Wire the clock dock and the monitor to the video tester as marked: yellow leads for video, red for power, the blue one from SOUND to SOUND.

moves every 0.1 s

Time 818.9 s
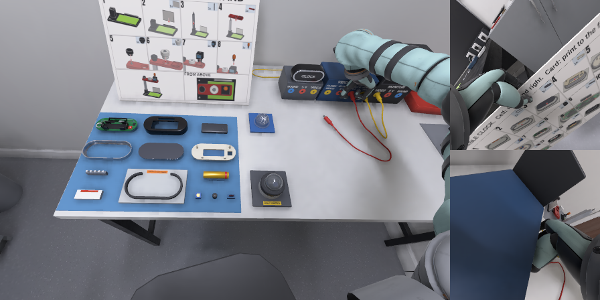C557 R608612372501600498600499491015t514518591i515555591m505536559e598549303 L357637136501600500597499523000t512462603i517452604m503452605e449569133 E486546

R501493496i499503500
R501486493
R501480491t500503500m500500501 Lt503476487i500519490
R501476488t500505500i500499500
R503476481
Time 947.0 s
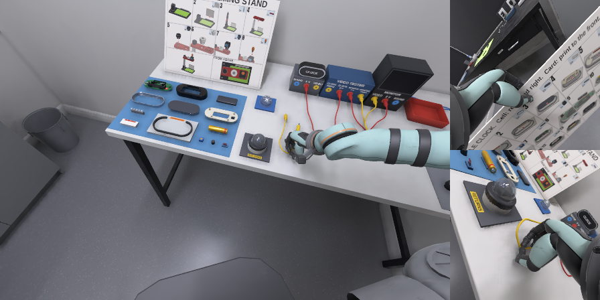C555 R553629338495600499477500597000t514529591i517539591m506537558e619554282 L356639141501600500597499524000t514462604i517452605m502453605e445567134 E486546

hold
hold
R501500500
hold
R500499500
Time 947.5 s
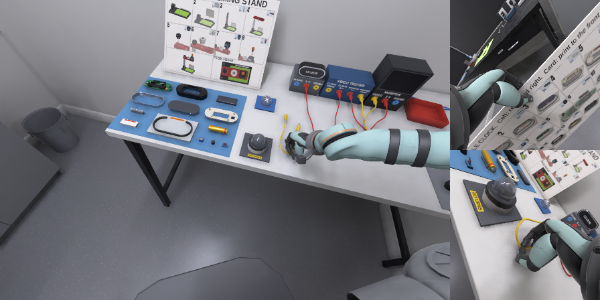C555 R554630338495600499477500597000t514529591i517539591m506537558e619554281 L356639141501600500597499524000t513462604i517452605m502453605e445567134 E486546

hold
hold
hold
hold
hold
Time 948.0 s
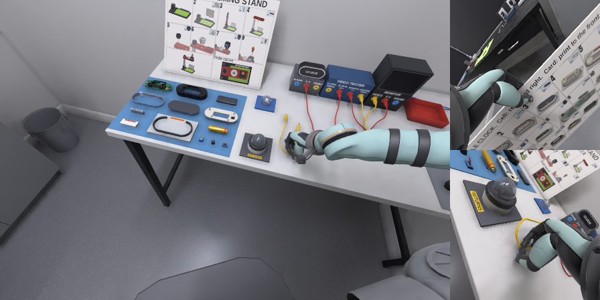C555 R553630338495600499477500597000t514529591i517539591m506537558e619554282 L356639141501600500597499524000t513462604i517452605m502453605e445567134 E486546

hold
Lt500475486
hold
hold
hold
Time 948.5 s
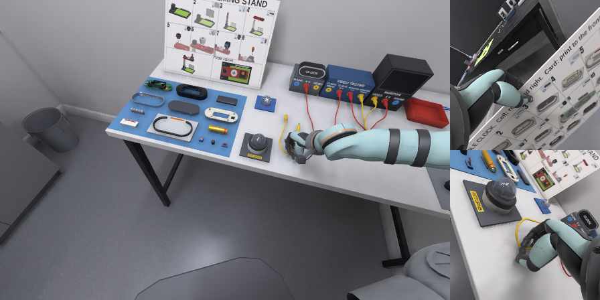C555 R553630338495600499477500597000t514529591i517539591m506537558e619554282 L356639141501600500597499524000t513462604i517452605m502453605e445567134 E486546

hold
hold
hold
hold
hold
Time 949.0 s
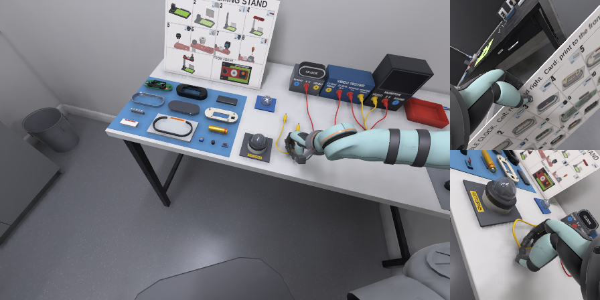C555 R553630338495600499477500597000t514529591i517539591m506537558e619554282 L356639141501600500597499524000t513462604i517452605m502453605e445567134 E486546

hold
hold
Rt500501499i499502499m500500501
Rt500497500i498511501m499499503
Rt500493501i498516501m499499504
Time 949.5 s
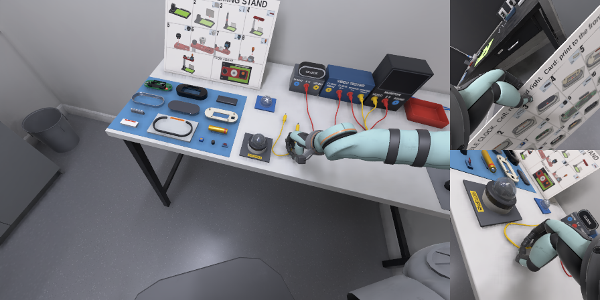C555 R553630338495600499477500597000t514529590i516540590m506537559e619554282 L356639141501600500597499524000t513462604i517452605m502453605e445567134 E486546

Ri498514501
Rt500496500
hold
hold
R501497500
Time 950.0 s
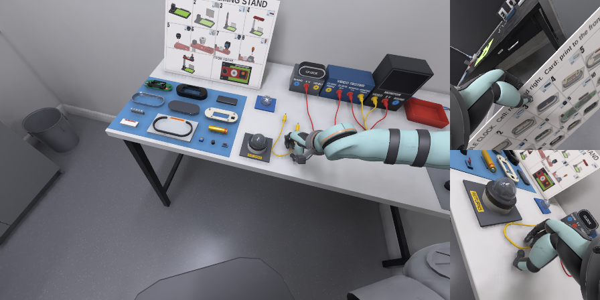C555 R553630338495600499477500597011t514523591i514556592m505536562e619554282 L356639141501600500597499524000t513462604i517452605m502453605e445567134 E486546

R502490500 Lt499475486m502509495
R504481500
R510473499
R517468499
R531469499
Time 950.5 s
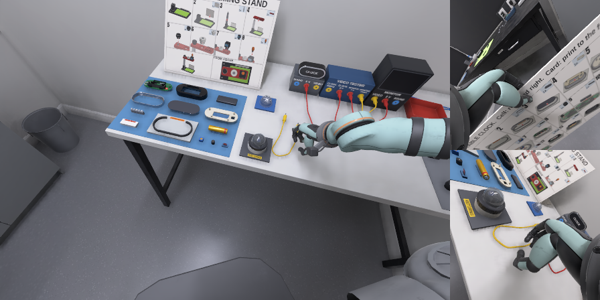C555 R558619338495600499477499597011t514523591i514556592m505536562e621544278 L356639141501600500597499524000t512462604i517452605m504452605e445567134 E486546

R543473499
R548479499
R546485499
R528492499 Lt502476486
R509497500
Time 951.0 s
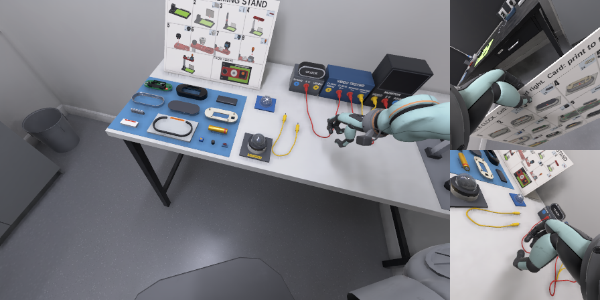C555 R579609337495600499477499597011t514523591i514556592m505536562e621524266 L356639141501600500597499524000t511462604i517453604m504451605e445568134 E486546

R501499501
hold
hold
Lt503475487 B505495500
B514486500
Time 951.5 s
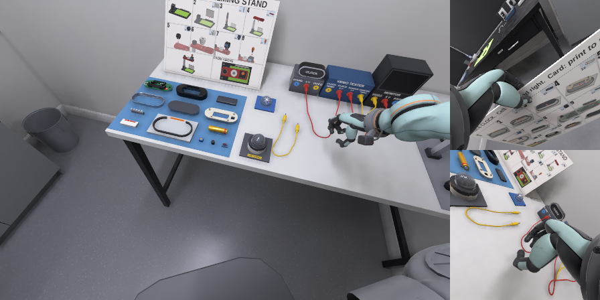C555 R580609337495600499477500597011t514523591i514556592m505536562e622524266 L356639141501600500597499524000t511462603i517453604m504451605e446568135 E486546

B524477500
B533469500
B539463500
Lt504475486m500511494 B542460500
B543459500
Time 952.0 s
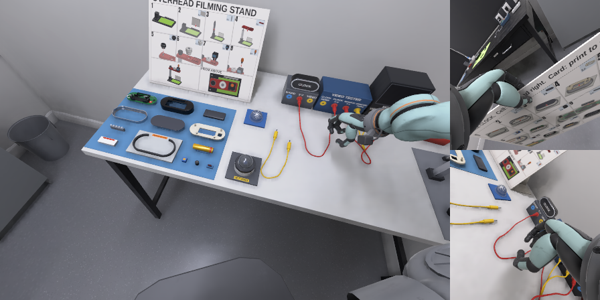C555 R580610337495600499477500597011t514523591i514556592m505536562e621524265 L356638141501600500597499524000t511462604i517453604m503451605e445567134 E486546

B542460500
B538463500
B532469500
B524477500
B514487500
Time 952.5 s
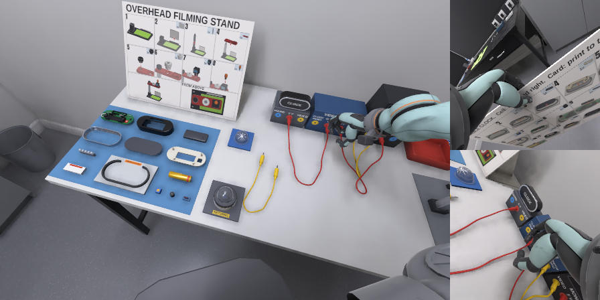C555 R579610337495600499477500597011t514523591i514556592m505536562e620523264 L355638140501600499597499524000t511462604i517453604m502452605e444567132 E486546

hold
hold
hold
hold
hold
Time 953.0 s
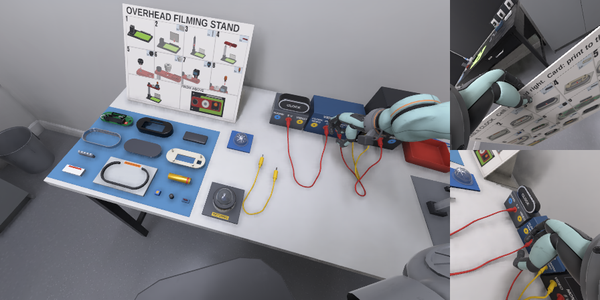C554 R580609338495600499477499597011t514523591i514556592m505536562e622524266 L356639142502600500597498524000t511462604i517453604m502452605e446568135 E486546

Lt505475486m502511495
hold
hold
R499489499
R500480500
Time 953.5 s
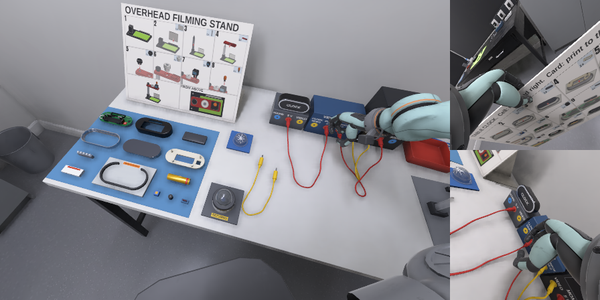C555 R580608337495600499477500597011t514523591i514556592m505536562e621523265 L356639141501600500597499524000t512462604i517453604m504452605e445567134 E486546

R500473500
R499467500
R499461500
R499459500
R499473499
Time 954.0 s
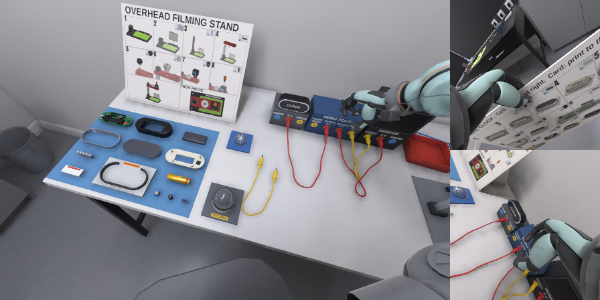C555 R579592337495600499477500597011t514523591i514556592m505536562e618512258 L356639141501600500597499524000t512462604i517453604m504452605e445568134 E486546

hold
hold
R500500501
hold
R499499501501499500500
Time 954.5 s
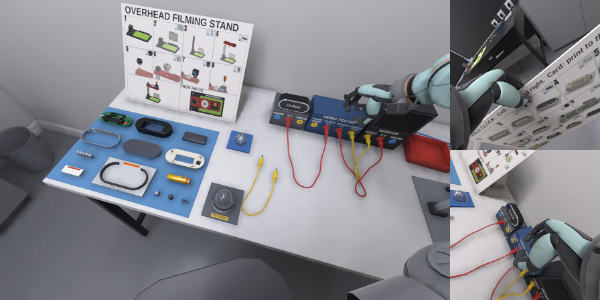C555 R579588337495600499477500597011t514523591i514556592m505536562e617511257 L356639141501600500597499524000t512462604i517453604m504452605e445567134 E486546

R497499503503497500500
R493500507505494500500
R489500511508491501500e506512505 Lt505474486i500518491m500511494
R484499513512488501500e507515506
R478498514514484501500e506516509
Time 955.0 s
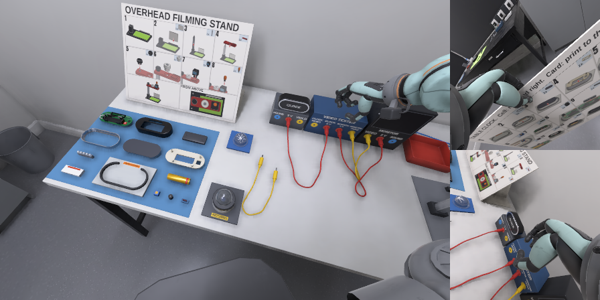C555 R574588342494599511464487593011t514523591i514556592m505536562e620516259 L356639141501600500597499524000t512462604i516453604m503452605e445567134 E486546

R470497514517480501500e506518513
R462497513519476502500e505520516
R453495509521472502500
R445494503523468502500
R437492494525464502500
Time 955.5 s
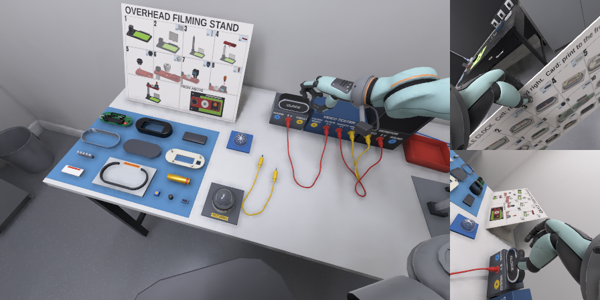C555 R554586348481591537431461561011t514523591i514556592m505536562e621527269 L356639141501600500597499524000t512462604i515453604m503453605e445568134 E486546

R432492483526460502500
R430494470526455502500
R432498456525451501500e484515536
R439503444525448499500e478510537
R450510436525446497500e474505539 Lm501509496
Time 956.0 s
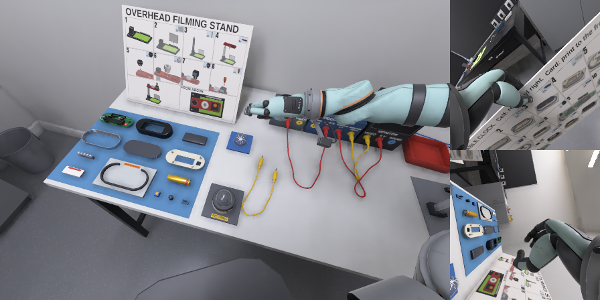C554 R516584333442568545418450471011t514523591i514556592m505536562e615537287 L356639141501600500597499524000t512462604i515453604m503453605e445568134 E486546

R465518432524444494500
R481524434523443491500
R498530441523444488500e464492533
R514533453522445485500e460486530
R526533468521448481500
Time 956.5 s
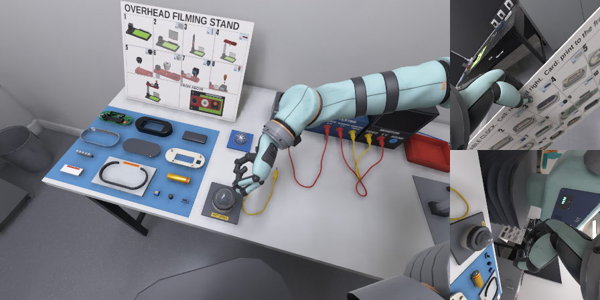C555 R506598295428570497499495400011t514523591i514556592m505536562e597534304 L356638141501600500597499524000t512462604i515453604m502453605e446567134 E486546

R534530484521452479500
R538525499521456477500
R538517513521460476500
R535510523521465477500
R531503528520470478500e466480506
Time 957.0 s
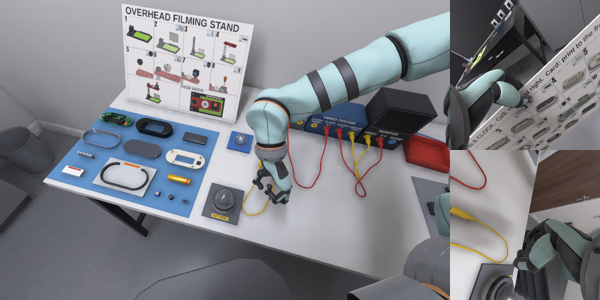C555 R524612295467593486569513429011t514523591i514556592m505536562e578524313 L356639141501600500597499524000t512462604i515453604m502453605e446568134 E486546

R526497530519475480500e470482503
R520493529517479482500e474484502
R515490525514484485500e478486500
R511491520512488489500e483489499
R508493514508492492500e489495500
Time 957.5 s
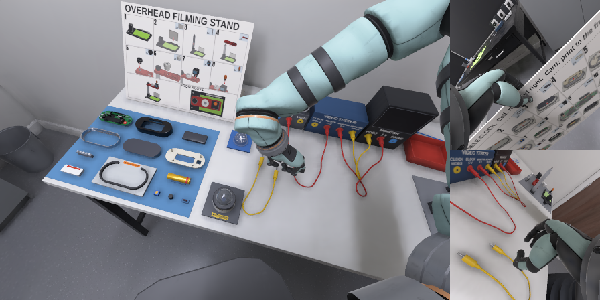C555 R537608311501599511594502467011t514523591i514556592m505536562e566515313 L356638141502600500597499524000t512462604i515453604m502453605e446567134 E486546

R504494508505496495500 Lt503474485
R502498503
hold
hold
hold
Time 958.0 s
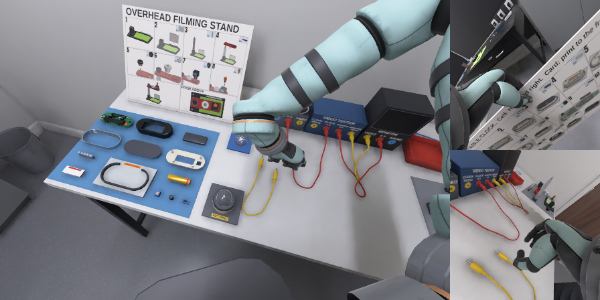C555 R538609315505599515595500470011t514523591i514556592m505536562e564515314 L356639141501600500597499524000t512462604i515453604m502453605e446568134 E486546

R501516499500499500500
R501533499
R501534499
R502526500
R502514499
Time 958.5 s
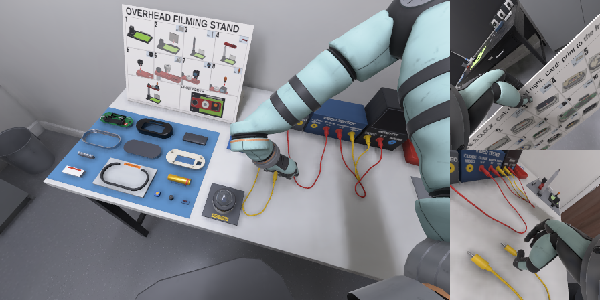C555 R538622314506599515596499471011t514523591i514556592m505536562e560526317 L356639141502600500597499524000t512462604i515453604m502453605e446568134 E486546

hold
hold
hold
hold
hold
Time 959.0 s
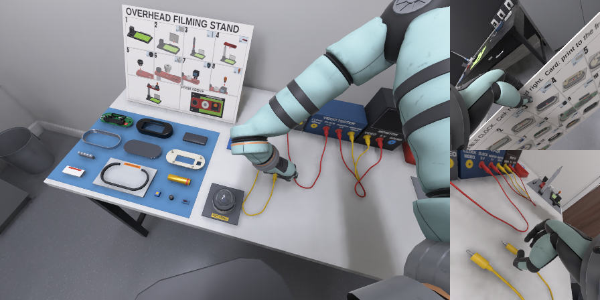C555 R538624314505599515596499471011t514523591i514556592m505536562e560527318 L356639141501600500597499524000t512462604i515453604m502453605e446568134 E486546

hold
R502498501
hold
hold
R501499499
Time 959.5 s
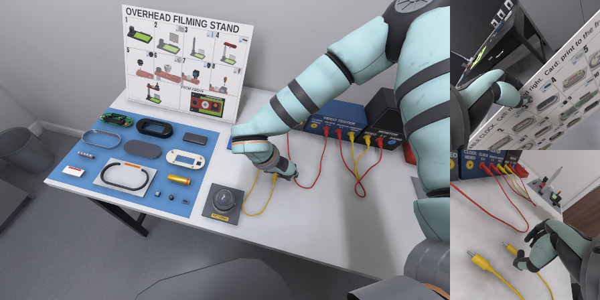C555 R539623315505599515596499471011t514523591i514556592m505536562e560527318 L356639141501600500597499524000t512462604i515453604m502453605e446568134 E486546

hold
R501503500
R501510502
R501513502501500501500
R501513501
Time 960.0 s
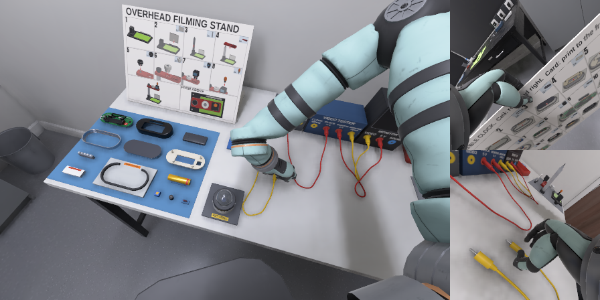C555 R539627315505599515596500471011t514523591i514556592m505536562e559530319 L356639141502600500597499524000t512462604i515453604m502453605e446568134 E486546

R501511500
R501508500
R501505500
hold
hold
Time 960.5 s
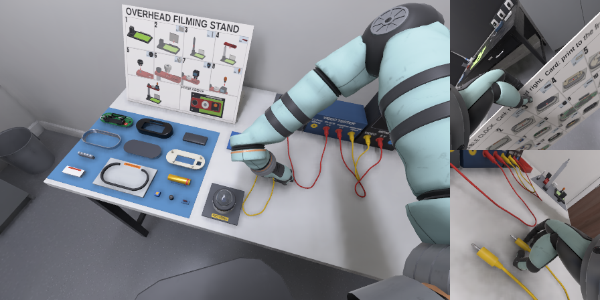C555 R539632316504599516596500471011t514523591i514556592m505536562e558533319 L356639141502600500597499524000t512462604i515453604m502453605e446568134 E486546

Rt500503500i500497500
Rt500505500i500495500
hold
Ri500495500
Ri500495500
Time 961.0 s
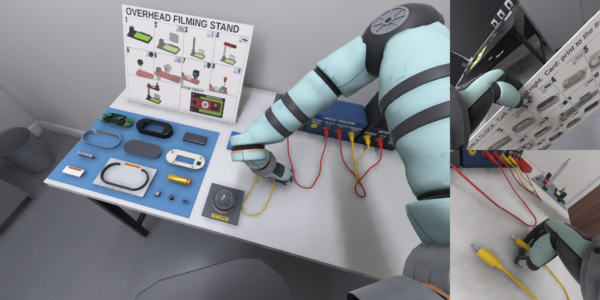C555 R539632315504599516596500471004t514527591i515552592m505536562e558533319 L356639141501600500597499524000t512462604i515453604m502453605e446568134 E486546

Rt500501500i501495500
R501500499t500499500i500499500
Rt500500499i500498499
R501499500t500502498i500497498m500500498
R501499500t501504497i501495497m501500497
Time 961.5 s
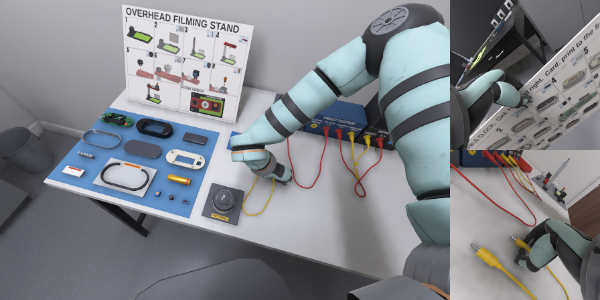C555 R539632315504599516596500471003t514527590i515549592m505536562e559533319 L356639141501600500597499524000t512462604i515453604m502453605e446568134 E486546

Rt501504498
Rt501506498i501494498m500500497
R501500499t500505499m500500497
Lt502475486m502509495
Rt500506498m500500497
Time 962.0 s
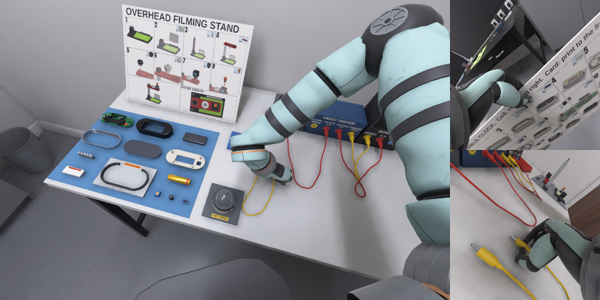C554 R539632315504599516596500471002t515528590i515547591m506536557e558534319 L356639141501600500597499524000t512462604i515453604m503453605e446568134 E486546

hold
Lm500510494
Rm500501498
hold
hold
